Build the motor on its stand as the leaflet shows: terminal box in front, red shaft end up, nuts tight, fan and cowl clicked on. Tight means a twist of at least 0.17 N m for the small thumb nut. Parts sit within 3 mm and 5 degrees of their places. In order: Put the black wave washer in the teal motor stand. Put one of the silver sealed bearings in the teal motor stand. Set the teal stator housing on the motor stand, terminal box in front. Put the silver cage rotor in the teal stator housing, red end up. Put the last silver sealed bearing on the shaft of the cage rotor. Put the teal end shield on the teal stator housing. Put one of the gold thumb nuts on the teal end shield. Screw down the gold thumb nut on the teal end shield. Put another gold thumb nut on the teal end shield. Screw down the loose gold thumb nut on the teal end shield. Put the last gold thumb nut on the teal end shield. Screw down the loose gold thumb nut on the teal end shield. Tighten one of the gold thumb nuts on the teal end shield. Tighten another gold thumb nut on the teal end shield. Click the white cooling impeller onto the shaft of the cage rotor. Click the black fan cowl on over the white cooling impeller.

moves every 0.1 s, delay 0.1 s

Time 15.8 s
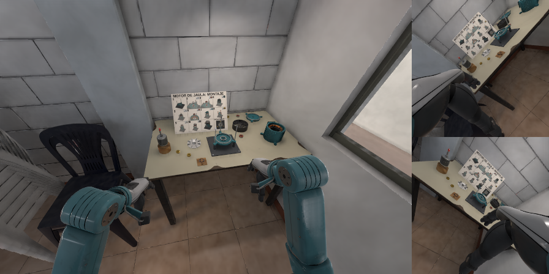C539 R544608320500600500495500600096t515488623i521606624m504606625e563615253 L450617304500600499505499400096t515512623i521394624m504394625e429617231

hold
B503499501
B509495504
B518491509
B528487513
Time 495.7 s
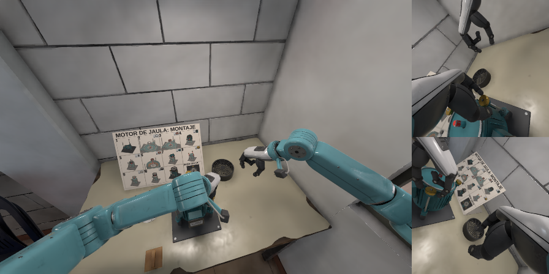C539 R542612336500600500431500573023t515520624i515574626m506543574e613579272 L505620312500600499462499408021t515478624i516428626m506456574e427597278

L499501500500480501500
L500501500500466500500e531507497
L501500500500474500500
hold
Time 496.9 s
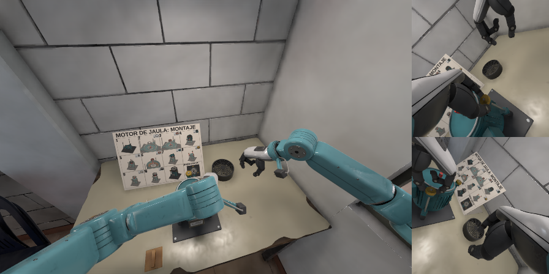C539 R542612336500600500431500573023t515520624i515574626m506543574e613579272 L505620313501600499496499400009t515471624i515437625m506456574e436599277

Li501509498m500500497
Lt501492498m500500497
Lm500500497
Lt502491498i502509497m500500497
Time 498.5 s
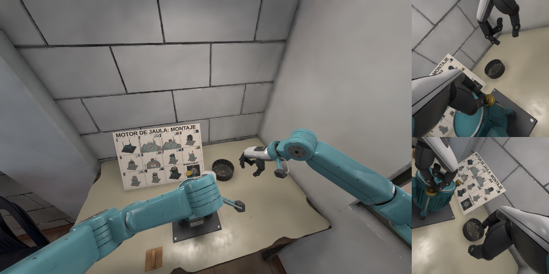C539 R543612336500600500431500573023t515520624i515574626m506543574e613579272 L503618314500600500497500400000t511451619i517447623m507455563e436599278

Lt505502502i501506498
L505505497t506505502i501502499m500500501
L505504497t506508504i500498501m499501505
L504502497t505518505i498488502m499500508
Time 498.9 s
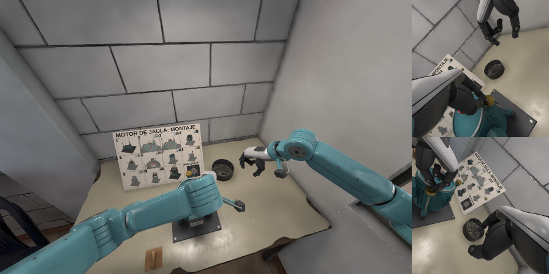C539 R543612336500600500431500573023t515520624i515574626m506543574e613579272 L503618314500600500497500400000t509452619i517448623m507455563e436599278

L504499497t505525505i498481502m499499507
L503498498t505529505i498483502m500500506
L501497498t505527503m500501504
L500496499t503511501i500497500
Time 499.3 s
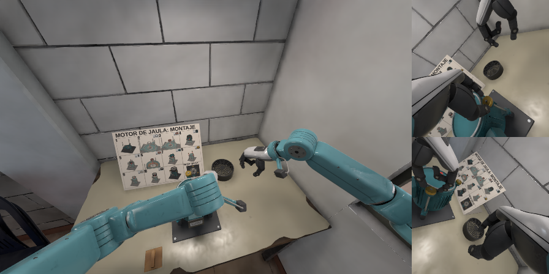C539 R542612336500600500431500573023t515520624i515574626m506543574e613579272 L504617313500600499496499400018t515476624i515430626m506455572e436598278

L500497500t500499500
Lt499495500
hold
Lt499498500
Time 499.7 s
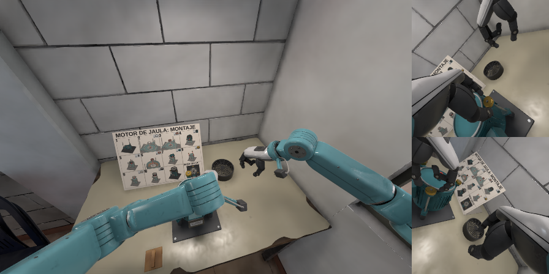C539 R542612336500600500431500573023t515520624i515574626m506543574e613579272 L504616313500600499496499400022t516479625i515429625m506456574e437598278

hold
hold
L500494500
L499486500
L494477501500501500500e496485515
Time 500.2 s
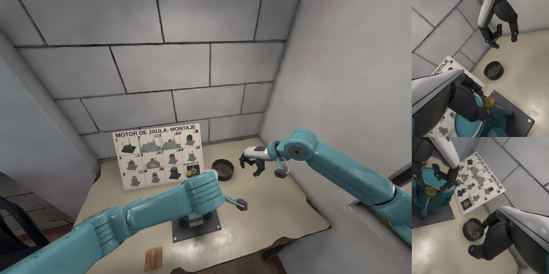C539 R542612336500600500431500573023t515520624i515574626m506543574e613579272 L504615313500600499496499400020t515478625i515429625m506456574e437598278

L487473502500503500500e483475522
L470481504500508500500e461477515
R499500500 L455491505500512500500e443486499
R493499497 L447497505500514500500e436491486
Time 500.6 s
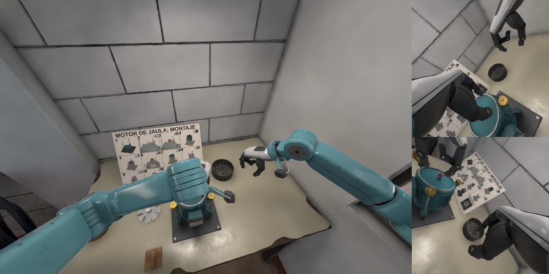C539 R542612336500600500431500573023t515520624i515574626m506543574e613579272 L495606314500600499488499401020t515478625i515429625m506456574e429590285

R486498494 L447499506500515500500e435490478
R474496489 L447500506500515500500
R463493485 L447501506499515500500
R455492481 L446504506500514500500e447484461
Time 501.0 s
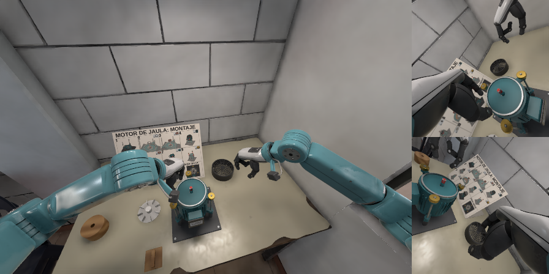C539 R534611332500600500431500573023t515520624i515574626m506543574e610580274 L473605316500600500467500406020t515478625i515429625m506456574e402586276

R452493479 L446506505500512500500
R450493478 L446508504500511500500
R449493478 L447509504500511500500
R449494478 L447511503500511500500
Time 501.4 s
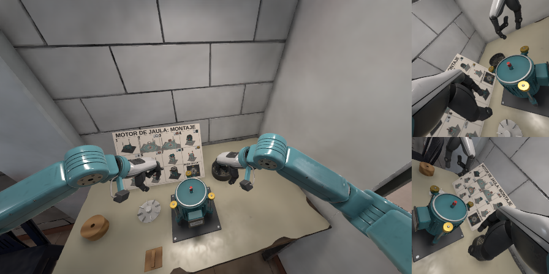C539 R514608323500600500431500573023t515520624i515574626m506543574e597585282 L450608318500600500450500413020t515478625i515429625m506456574e381577259

R450496477 L447512502500511500500
R450498477 L449511502500511500500
R450499478 L453510502500510500500
R451500480 L461509501500508500500
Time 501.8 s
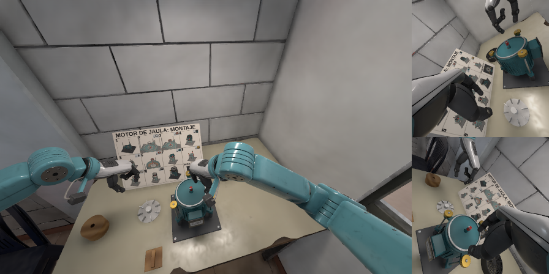C539 R493606314500600500431500573023t515520624i515574626m506543574e578589289 L428612319500600500437500422020t515478625i515429625m506456574e370565245

R455502481 L470508501500506500500
R465507485 L480506500500505501500
R475511489 L487503500
R485512493 L494501500500501500500
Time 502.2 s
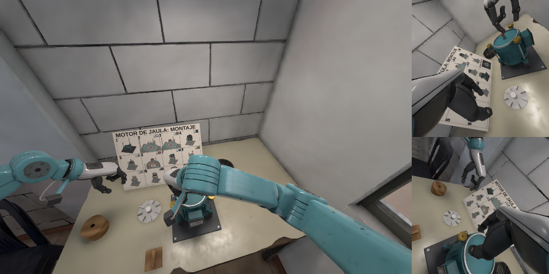C539 R476608307500600500431500573023t515520624i515574626m506543574e560591290 L417615319500600500431500428020t515478625i515429625m506456574e368560240

R492509495
R497505498
hold
hold
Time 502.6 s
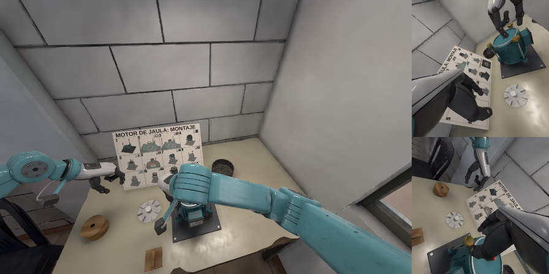C539 R472611305500600500431500573023t515520624i515574626m506543574e557592289 L415615319500600500430500428020t515478625i515429625m506456574e367559239

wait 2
R500504500
R499509501
R498513501
R498514501
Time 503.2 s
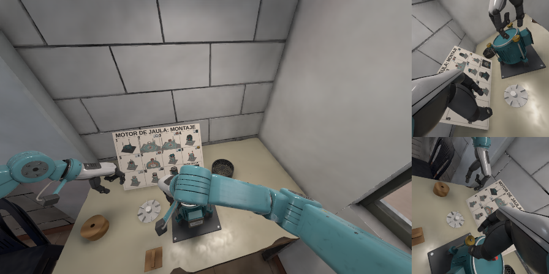C539 R472613305500600500431500572023t515520624i515574626m506543574e557593288 L415615319500600500430500428020t515478625i515429625m506456574e367559239

R499514500
R500512500e504502498
R500509500
R500505500
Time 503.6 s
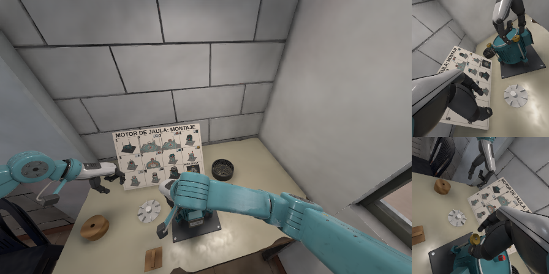C539 R472619305500600500431500572023t515520624i515574626m506543574e558595287 L415615319500600500430500428020t515478625i515429625m506456574e367559239

R500503500
hold
hold
hold
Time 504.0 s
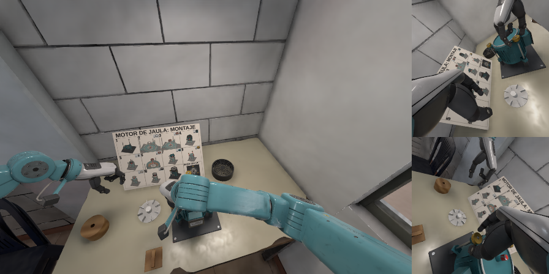C539 R472620305500600500431500573023t515520624i515574626m506543574e559595286 L415616319500600500430500428020t515478625i515429625m506456574e367559239

hold
R501499500t500501500i500498499
Rt501508499i501491498m500500499
R501499500t500502500i499498500m500501500
Rt500506499i500495499
Rt501515497i501486497m500500498
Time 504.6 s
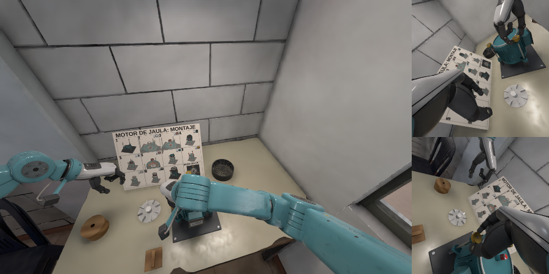C539 R472620305500600500431500572017t515524624i515569625m506544574e559595286 L415616319500600500430500428020t515478625i515429625m506456574e367559239

Rt500502500i500498500m500500501
Rt500495501i499505501
Rt499493501i499507501
Rt500495501
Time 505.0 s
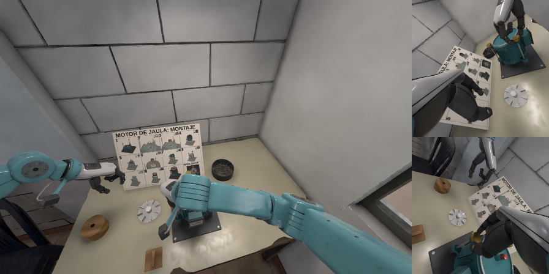C539 R472620305500600500431500573015t515526624i515568625m506544574e559595287 L415615319500600500430500428020t515478625i515429625m506456574e367559239

Rt500504501i500497501
Rt500506500i500496500
Rt500506500i500494500
Rt500506500i500494500
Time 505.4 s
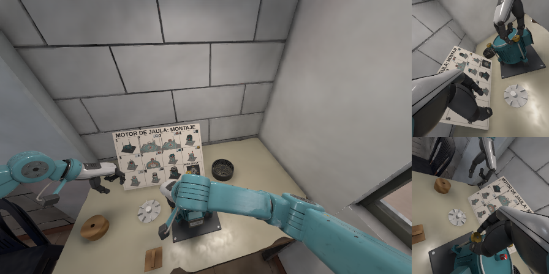C539 R472620305500600500431500573014t515527625i515568626m506544574e559595287 L415615319500600500430500428020t515478625i515429625m506456574e367559239

Rt500500499i500495500
Rt500501499i500498499
Rt501505498i501495498m500500499
Rt501510498i501491497m500500497
Rt501510498
Rm500500497
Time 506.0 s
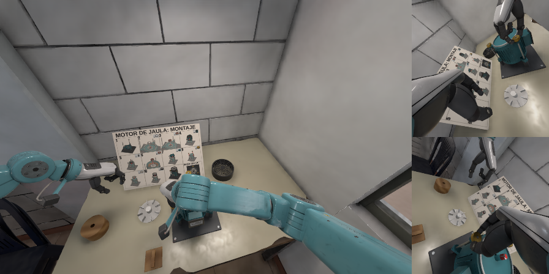C539 R472620305500600500431500573010t515529624i515564625m506544573e559595286 L415615319500600500430500428020t515478625i515429625m506456574e367559239

Rm500500497
Rm500500497
Rm500500497
hold
Rm500500497
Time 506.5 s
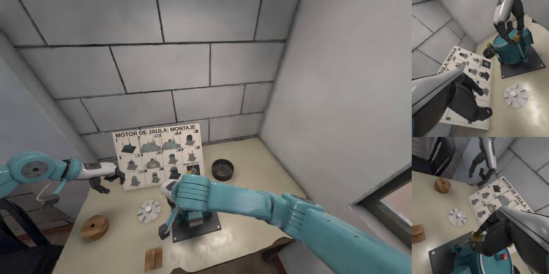C539 R472620305500600500431500573010t515529624i515564625m506544568e559595286 L415615319500600500430500428020t515478625i515429625m506456574e367559239

hold
Rm500500497
hold
Rm500500497
hold
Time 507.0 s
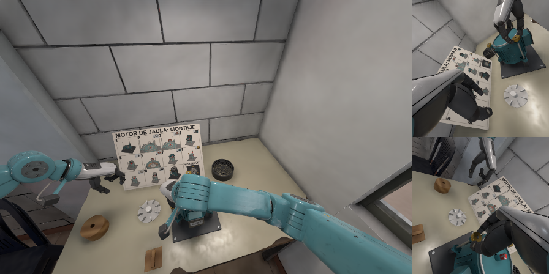C539 R472620305500600500431500573010t515529624i515564625m506544565e559595286 L415615319500600500430500428020t515478625i515429625m506456574e367559239

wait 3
Rt501504499i501496499m500500501
Rt500496500i500504500m500500502
Rt498495500i501505500m500500503
Rt493497500i507503500m500500503
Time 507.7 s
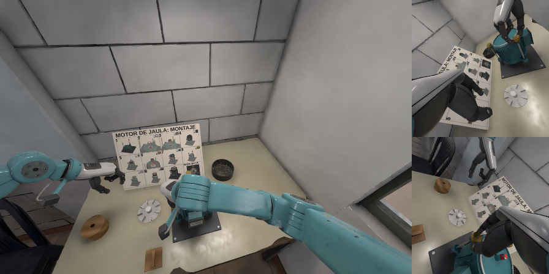C539 R472620305500600500431500572013t515527624i515566625m506544564e559595286 L415615319500600500430500428020t515478625i515429625m506456574e367559239

Rt487502500i512498500m500500503
Rt486507500i514494500
Rt490508500i509492500
Rt498509500i502492499m500500501
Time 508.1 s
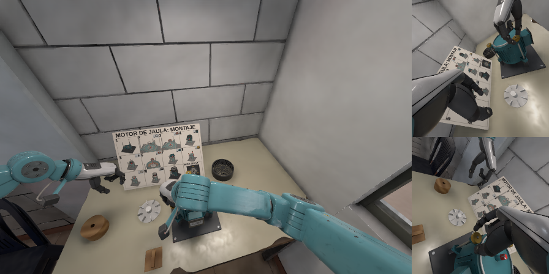C539 R472620305500600500431500572010t501529624i529565625m506544567e559595286 L415616319500600500430500428020t515478625i515429625m506456574e367559239

Rt506510499i496490498
Rt509511498i494489497m500500501
Rt508506499i495493498
Rt508505500m500500501
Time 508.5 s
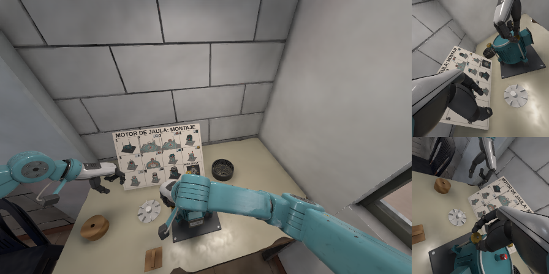C539 R472620305500600500431500573000t502536624i528558625m506544568e559595287 L415616319500600500430500428021t515478625i515429625m506456574e367559239

Ri495494498
Rt509506499
Rt510506498i495494497
Rt510507498i494494497
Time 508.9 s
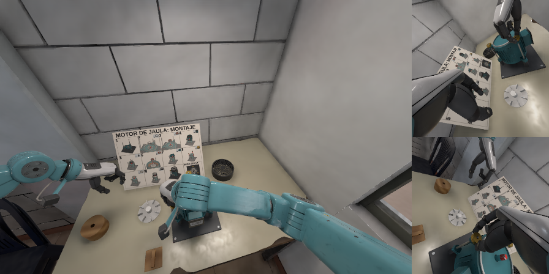C539 R472620305500600500431500572004t504533625i525560625m506544569e559595287 L415616319500600500430500428021t515478625i515429625m506456574e367559239

Rt510507498
Rt509508497i495492497m500500501
Rt508509497
Rt502499500i499502500
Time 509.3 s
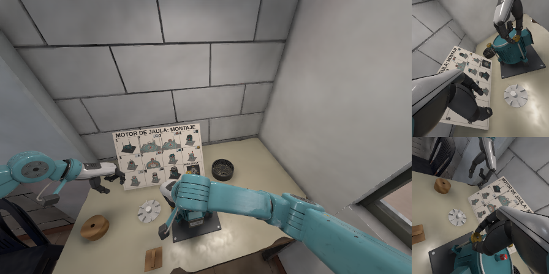C539 R472620305500600500431500572009t511530624i519563625m506544570e559595287 L415616319500600500430500428021t515478625i515429625m506456574e367559239

Rt500496500i501505500
Rt499496500
R500500500t496498500i504502500
Rt491502500i508498500
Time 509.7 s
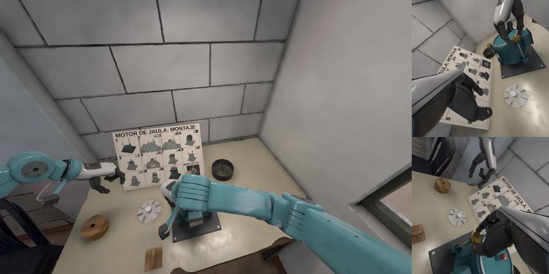C539 R472620305500600500431500573015t511526624i519568625m506544570e559595287 L415615319500600500430500428021t515478625i515429625m506456574e367559239

Rt489505500i511495500
Rt490507500i509494500
Rt496507499i503493499
Rt504509499i497491498
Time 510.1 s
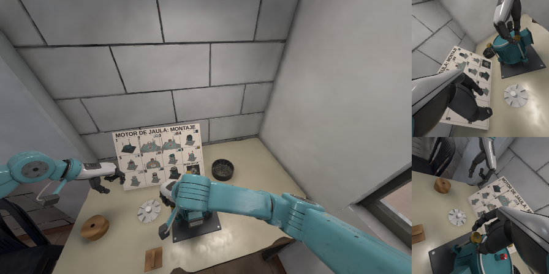C539 R472620305500600500431500572008t499530625i531563625m506544570e559595286 L415615319500600500430500428021t515478625i515429625m506456574e367559239

Rt508512498i494489497
Rt509507499i495492498
hold
hold
